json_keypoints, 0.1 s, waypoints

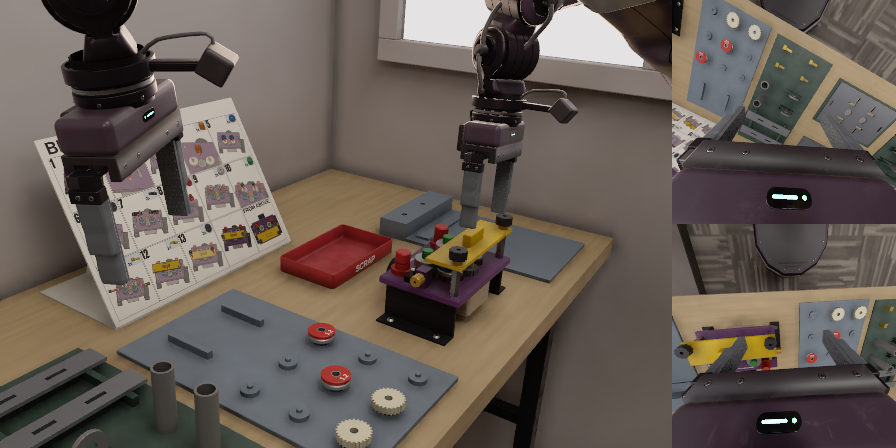R 402 -185 212, -5 13 -99, -4 99 14, 110. L 523 286 303, -4 -14 -99, -36 93 -11, 110. Base. Camera 85 652 541, 51 -77 -38, -82 -57 3
{"right": {"points": [407.7, -201.4, 331.0, 404.9, -249.7, 203.4, 399.6, -121.0, 221.1]}, "left": {"points": [528.1, 302.6, 422.2, 499.7, 346.2, 296.0, 546.8, 225.9, 310.8]}, "base": [0.0, 0.0, 0.000]}

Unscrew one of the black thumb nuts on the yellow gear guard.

{"right": {"points": [407.7, -203.6, 335.8, 409.1, -262.3, 212.6, 401.9, -132.7, 219.4]}, "left": {"points": [528.1, 302.7, 422.4, 499.8, 346.3, 296.3, 546.9, 226.0, 311.1]}, "base": [0.1, 0.1, 0.000]}
